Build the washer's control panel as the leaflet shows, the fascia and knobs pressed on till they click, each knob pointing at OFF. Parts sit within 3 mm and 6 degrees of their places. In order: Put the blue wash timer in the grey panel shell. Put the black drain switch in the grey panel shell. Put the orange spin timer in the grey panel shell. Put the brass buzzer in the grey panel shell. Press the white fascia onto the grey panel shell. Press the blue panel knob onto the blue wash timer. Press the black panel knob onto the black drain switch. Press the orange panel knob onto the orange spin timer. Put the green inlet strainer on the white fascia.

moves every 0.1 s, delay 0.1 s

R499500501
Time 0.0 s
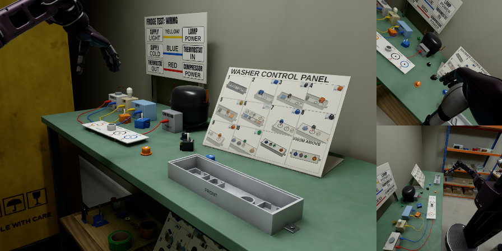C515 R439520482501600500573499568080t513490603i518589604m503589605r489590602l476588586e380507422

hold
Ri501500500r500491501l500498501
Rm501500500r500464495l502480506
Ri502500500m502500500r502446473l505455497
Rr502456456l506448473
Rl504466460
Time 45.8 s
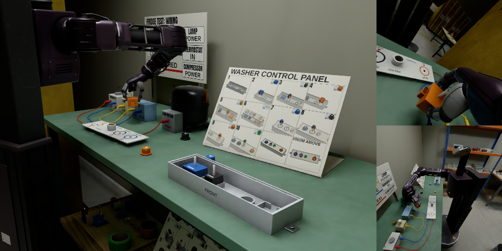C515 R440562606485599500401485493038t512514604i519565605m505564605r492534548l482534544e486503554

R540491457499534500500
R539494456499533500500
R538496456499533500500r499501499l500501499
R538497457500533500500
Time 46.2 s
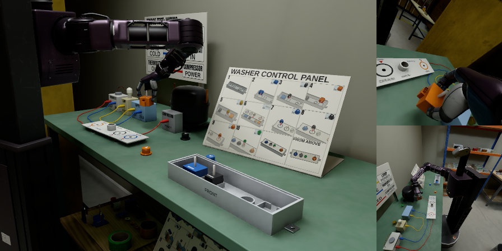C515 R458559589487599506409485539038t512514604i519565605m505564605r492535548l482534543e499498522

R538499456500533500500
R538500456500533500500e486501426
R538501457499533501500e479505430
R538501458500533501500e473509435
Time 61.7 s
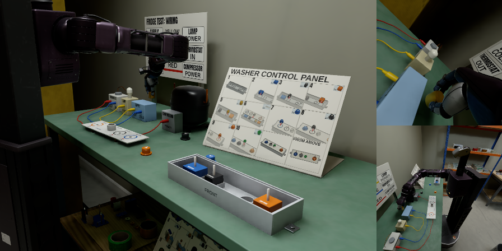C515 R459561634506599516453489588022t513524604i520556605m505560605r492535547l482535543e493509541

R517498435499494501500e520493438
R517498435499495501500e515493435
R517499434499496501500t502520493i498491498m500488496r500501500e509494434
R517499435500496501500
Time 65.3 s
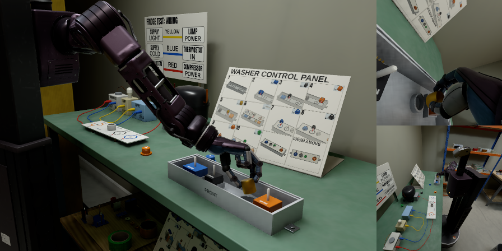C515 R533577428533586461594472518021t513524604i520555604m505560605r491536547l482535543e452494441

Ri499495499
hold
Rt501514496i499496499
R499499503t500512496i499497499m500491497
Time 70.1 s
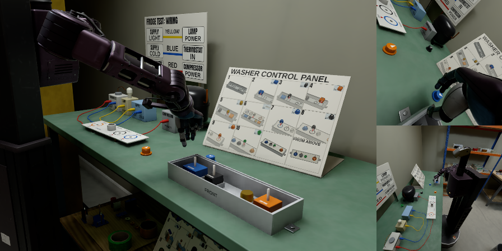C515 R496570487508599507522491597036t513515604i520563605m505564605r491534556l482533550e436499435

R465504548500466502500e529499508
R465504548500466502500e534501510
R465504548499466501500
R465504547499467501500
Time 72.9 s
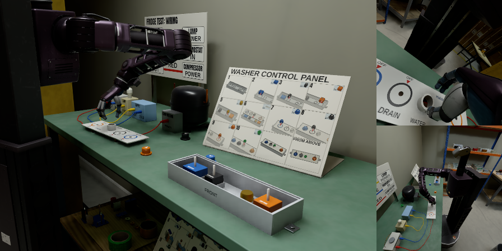C515 R422574570499600499413499451037t512514604i520564605m505565605r491534556l482533550e490507547

R500520500
R499515500
R498511500
R498506499
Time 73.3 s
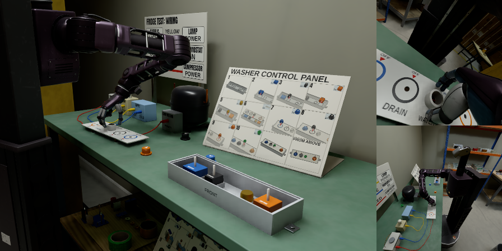C515 R423582570499600499413499451047t512509604i520569605m505569605r491534556l482533550e489512547

hold
hold
R499500500
hold
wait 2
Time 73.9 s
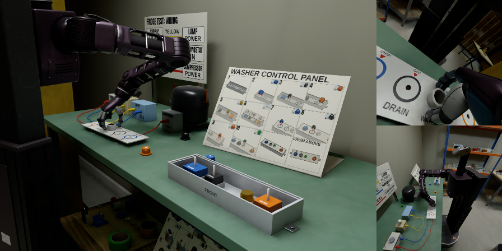C515 R422584570499600499413499451047t512509604i520569605m505569605r491534556l482533550e489513547

R498499499
hold
R499500499
R499500499
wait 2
Rt501508501i498493501m499493501
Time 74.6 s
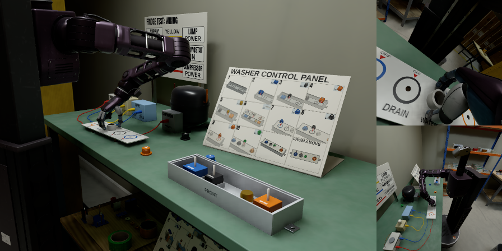C515 R422584569499600499413499451047t512509604i520569605m505569605r491534556l482533550e489513547

Rt502513501i498489501m498488501
Ri498489500m499488500
Rt501507500i499491500m500491500
Rt501507499m500491498
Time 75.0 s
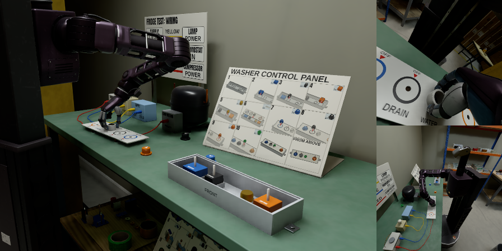C515 R422583569499600499413499451029t514518605i518559606m503560606r491534556l482533550e489513547

Rt501510498i500492499m500489498
Rt501514497i499489498
Rt501518495i499488496
Rt502523493i499487495
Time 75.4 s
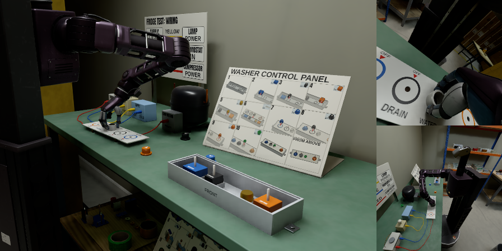C515 R422583569499600499413499451027t514517605i518555606m503557607r491534556l482533550e489513547

Rt502525492
hold
hold
R500487499500501500500
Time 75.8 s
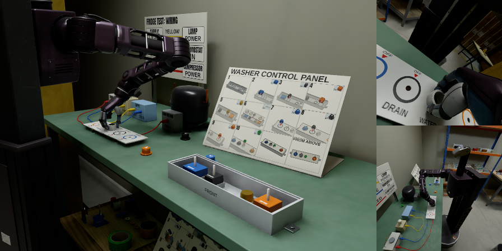C515 R422584569499600499413499451026t514518605i518556605m503557607r491534556l482533550e489513547

R502474496500504500500e508481491
R512469486500512500500
R523473475500520500500
R532480467500527500500
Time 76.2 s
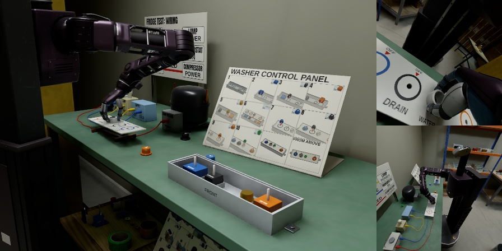C515 R427573565499600500406499465026t515519605i518556605m503558607r491534556l482533550e496505535

R535487463500531499500
R536491461499532499500
R535491461499532499500
R536491460499532499500
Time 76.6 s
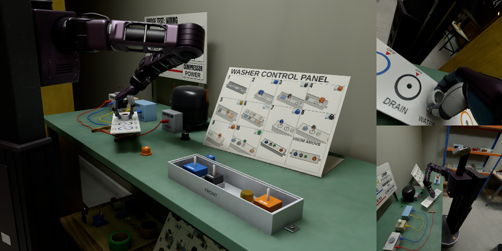C515 R443568550499600500400499509026t515519605i518557605m503558607r491534556l482533550e498502497

R536491459499532499500
R536491459499531500500e453502412
R536492459499531500500e445505423
R538491459498532500500e441505434
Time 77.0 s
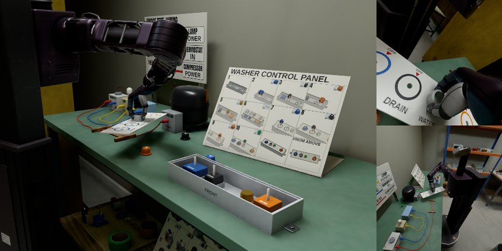C515 R458565534499600500414499551025t516519605i517556605m503558607r491534556l482533550e480502460

R539491459498532499500e442503448
R537491460498531499500e447501461
R537492459498532500500e452500471
R537494457499532500500e455500477
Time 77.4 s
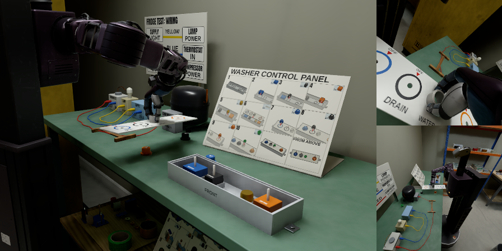C515 R474561517499600499445500584025t516519604i517556605m503558607r491534556l482533550e457503443

R538495457499532500500e461499482
R537495456499532500500
R536496457498532500500
R535499456499532500500
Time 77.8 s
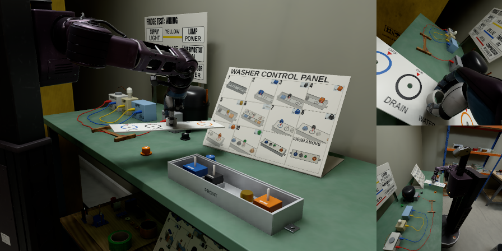C515 R490560498498600499488501599025t516519604i517556605m503558607r491534556l482533550e443503437

R534501455499532500500
R533503453499532500500
R533505451499532499500
R531506452500532499500
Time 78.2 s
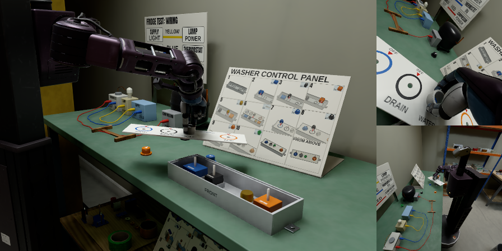C515 R504561478497600500532501595025t516519604i517556605m503558607r491534556l482533550e437503436

R530506450500532500500
R530506449499532500500
R530506449499532499500
R530504448499531499500
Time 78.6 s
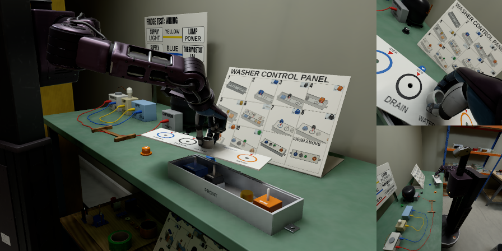C515 R516564456497600502571501571025t516519604i517556605m503558607r491534556l482533550e437504436

R528501451499528499500
R522503462499522499500
R515505475499515499500
R508503489499507499500
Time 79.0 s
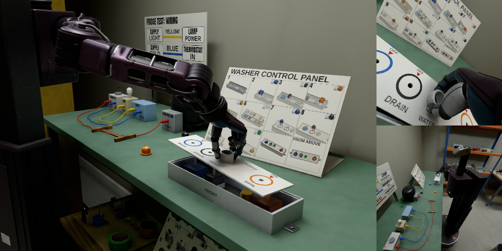C515 R525566438498600503589500545025t516519604i517556605m503558607r491534556l482533550e441506437

R503500497
hold
hold
hold
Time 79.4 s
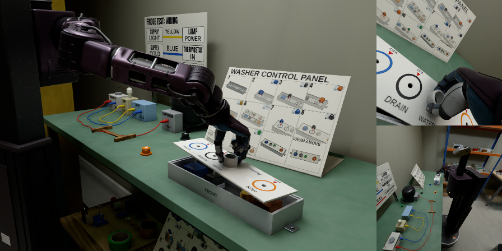C515 R525566437499600502590500543025t516519604i517556605m503558607r491534556l482533550e441506437

hold
R500499503
R501498504
hold
hold
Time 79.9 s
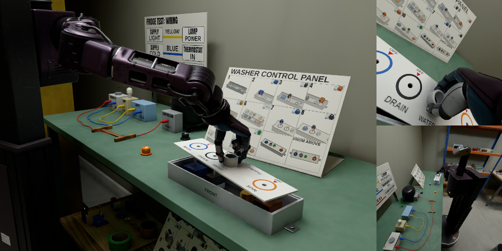C515 R526566438499600502590500543025t516519604i517556605m503558607r491534556l482533550e441506437

hold
R499503504498495496500
R498506505496491493500
R498507505496492495500
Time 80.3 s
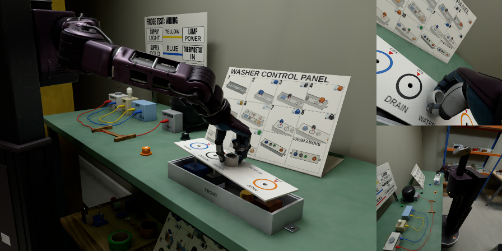C515 R526567438501600501589499545025t516519604i517556605m503558607r491534556l482533550e441507437

R499505503
hold
hold
R499499501
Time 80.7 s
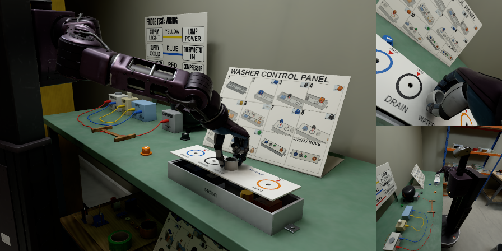C515 R526569439505600498586497552025t516519604i517556605m503558607r491534556l482533550e440509437

hold
hold
hold
hold
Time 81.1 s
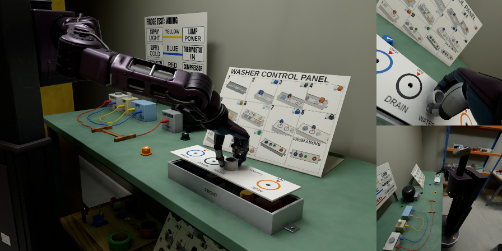C515 R526569439505600498586497552025t516519604i517556605m503558607r491534556l482533550e440509437

R499500502500500499500
R499501503
R499503503499500499500
R499504502
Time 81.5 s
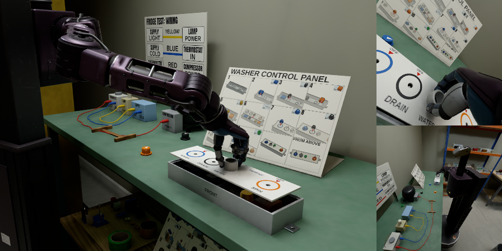C515 R526570439506600498586496552025t516519604i517556605m503558607r491534556l482533550e439510437

R499505501500500499500
R500506501501500498500
R500506501502500497500
R500505501502500496500
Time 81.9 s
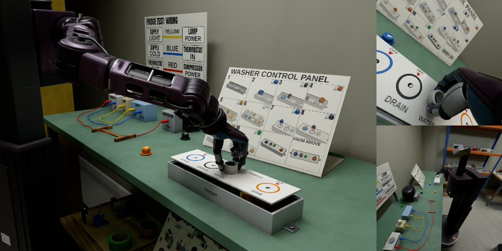C515 R526572439508600498585494552025t516519604i517556605m503558607r491534556l482533550e439513437

R500504500502500496500
R500504501
R500504502
R499502504
